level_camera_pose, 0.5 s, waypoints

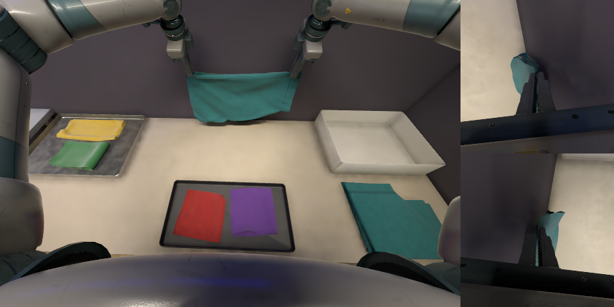R 252 362 632, 1 94 34, -4 34 -94, 5. L -164 364 646, 1 94 34, 3 -34 94, 4. Base. Camera 675, 0 83 56, 100 0 0
R563591408501594534496534406005 L459591411501594534503466594004 B500500500

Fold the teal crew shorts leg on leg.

R563590408501594535496535406000 L459591411501594535503465594000
